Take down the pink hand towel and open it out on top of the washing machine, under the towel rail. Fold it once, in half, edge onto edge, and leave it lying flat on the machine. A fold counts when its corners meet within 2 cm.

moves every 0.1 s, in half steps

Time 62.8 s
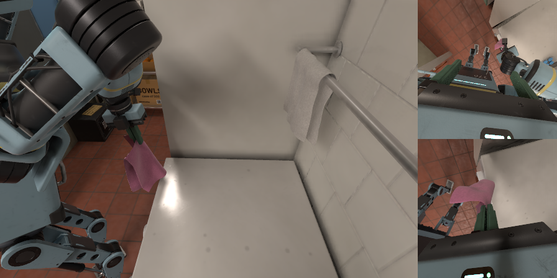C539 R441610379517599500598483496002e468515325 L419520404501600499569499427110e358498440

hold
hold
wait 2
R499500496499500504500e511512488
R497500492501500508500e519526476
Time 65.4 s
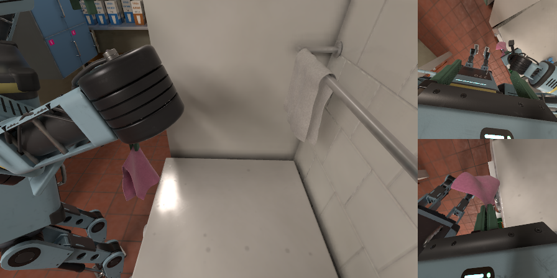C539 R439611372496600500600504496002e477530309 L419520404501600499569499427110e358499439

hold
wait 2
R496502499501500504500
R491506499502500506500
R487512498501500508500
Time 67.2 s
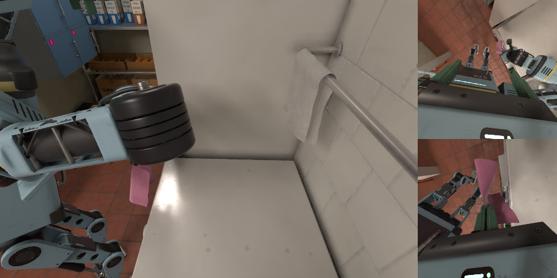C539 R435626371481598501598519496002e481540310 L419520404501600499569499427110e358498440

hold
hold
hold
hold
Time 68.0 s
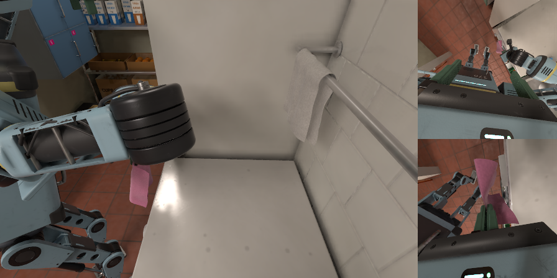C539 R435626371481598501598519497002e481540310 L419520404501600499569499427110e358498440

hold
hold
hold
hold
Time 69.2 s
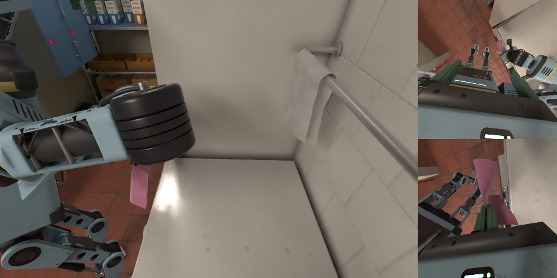C539 R435626371481598501598519497002e481540310 L419520404501600499569499427110e358498440

hold
hold
hold
hold
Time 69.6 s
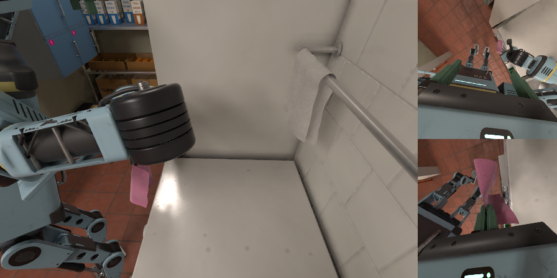C539 R435626371481598501598519497002e481540310 L419520404501600499569499427110e358498440

hold
hold
hold
hold
R501500502499500498500
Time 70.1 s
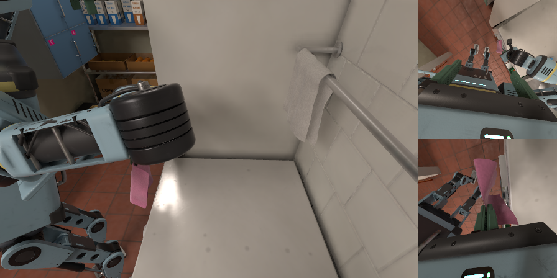C539 R435626371481598501598519497002e481540310 L419520404501600499569499427110e358498440

R501500504501502496500
R501500510501502489500
R502500512499502485500
R503500514499504484500
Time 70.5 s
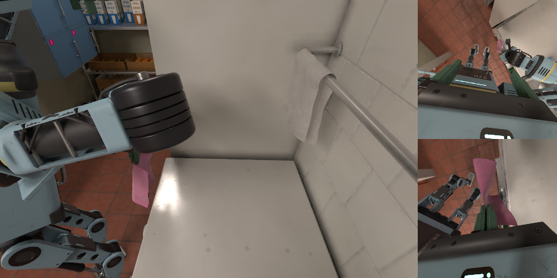C539 R436626372486599501599514496002e480538314 L419520404501600499569499427110e358498440

R503500514499504484500
R501500515499504484500
R501500515499504484500
R503502516499504484500e495496542
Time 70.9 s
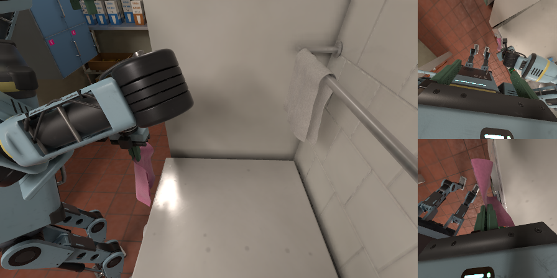C539 R436626376500600500600500492002e479534324 L419520404501600499569499427110e358498440

R505502515499504485500e497504535
R511502509501506489500e500508517
R519502506502508493500e504512499
R526508502499508498500e509516484
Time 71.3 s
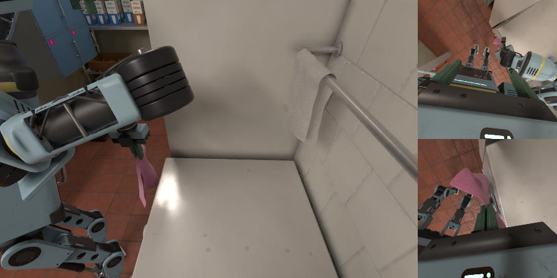C539 R438627378509600500599491487002e479535328 L419520404501600499569499427110e358498440

R532510500500508500500
R535510498501510502500
R535514498501510504500
R539522497499506504500
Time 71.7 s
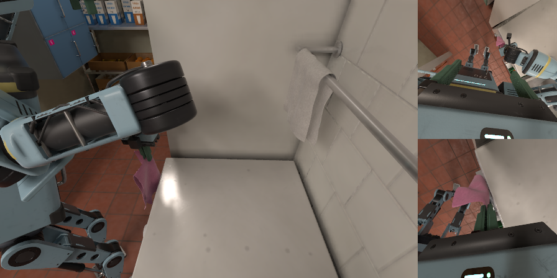C539 R446629378507600499598493481002e480538322 L419520404501600499569499427110e358498440

R545530495499504504500
R549538494502502506500e505520473
R551540493502500506500
R552538492502500506500
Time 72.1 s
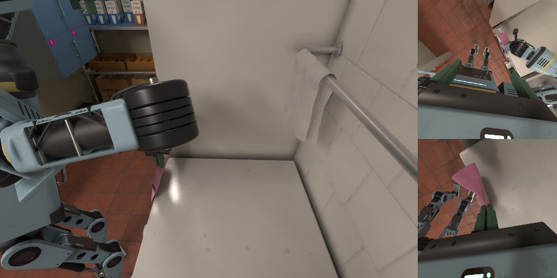C539 R456637377502600500598498479002e482543316 L419520404501600499569499427110e358498439

R552538492502500506500
R558534491501498504500
R563530487501498502500
R565526486501498502500
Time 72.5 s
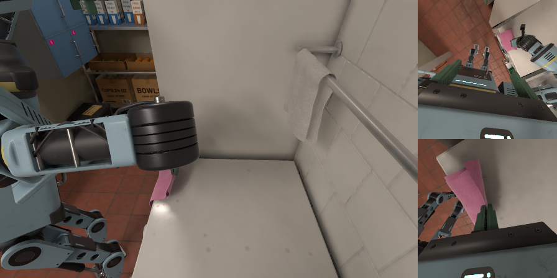C539 R469645375499600500598501480002e483548311 L419520404501600499569499427110e358498440

R567524485501498504500
R569524485501498504500e500502487
R567522485501496502500e499492504
R566516488
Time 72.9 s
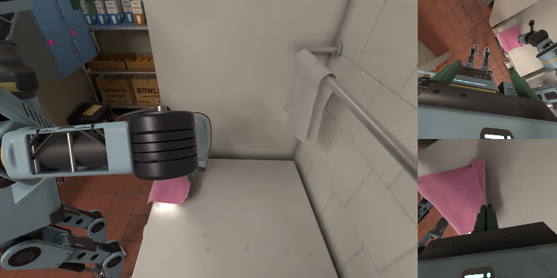C539 R483650371496600501598504483002e483549309 L419520404501600499569499427110e358498440

R566512488500498500500
R565512486501498502500
R562514485
R561514485500498500500e502504512
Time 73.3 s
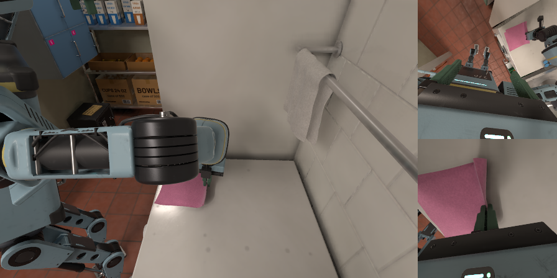C539 R498653368495600501599505484002e483552308 L419520404501600499569499427110e358498440

R555512487500496500500e501500516
R542506494
R528504495
R514502497
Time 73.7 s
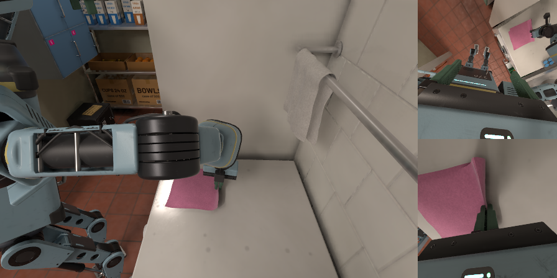C539 R507655366494600501599506486002e483553311 L419520404501600499569499427110e358498440

hold
hold
R498492501
R496480501
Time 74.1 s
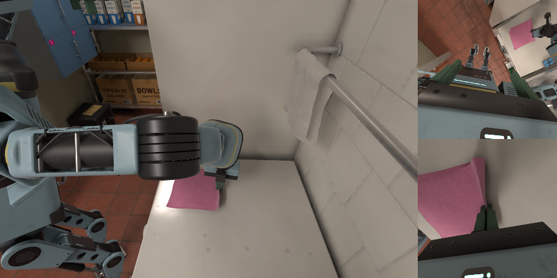C539 R507654366495600501599506486002e483553311 L419520404501600499569499427110e358498440

R492462503499498498500
R491444503499498496500
R483430506499498496500
R475422507501498496500
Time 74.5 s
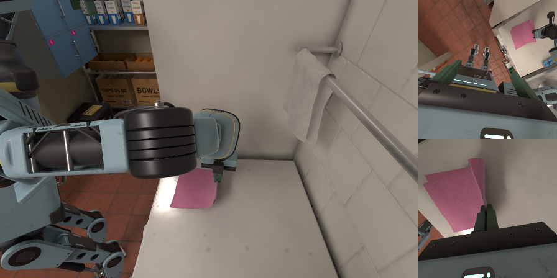C539 R505643367497600500599503487002e482546307 L419520404501600499569499427110e358498440

R469422509499498496500
R463424509499498496500
R455428511
R449434511499498498500
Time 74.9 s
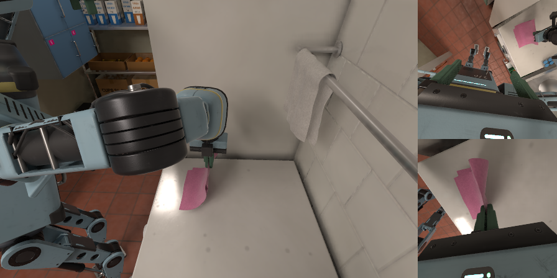C539 R497626369500600501599500489002e478537302 L419520404501600499569499427110e358498440

R441440512499498498500
R434446512499498498500
R429452514499498498500
R425460515499498498500
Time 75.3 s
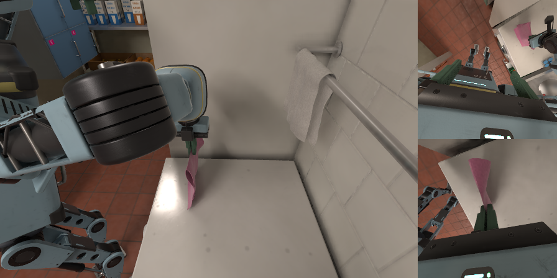C539 R483614372503600500599497490002e475530301 L419520404501600499569499427110e358498440

R422470514498498501500
R420478513498496501500e493478515
R418486514
R419494511
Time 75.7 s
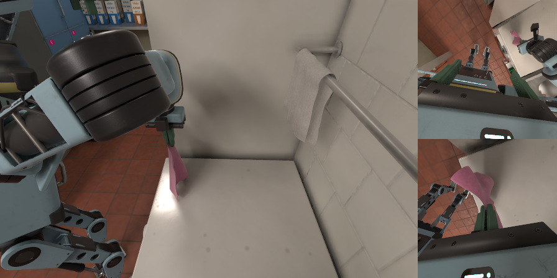C539 R465609375503600500600497492002e473524305 L419520404500600499569499427110e358499440

R422500512
R425510511501498502500e502494535
R429516510e512512534
R435522508e516520535
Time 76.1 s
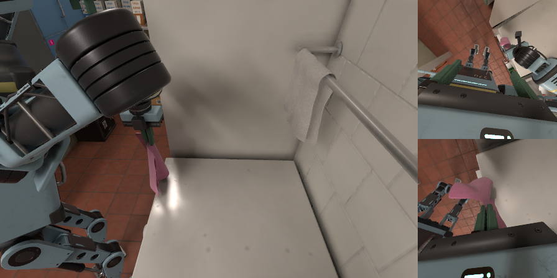C539 R449610377503600500600497493002e473522313 L419520404501600499569499427110e358498439

R447528506501500504500e516530535
R459534504e519536530
R471540502501500504500e519540525
R484542501e516532522
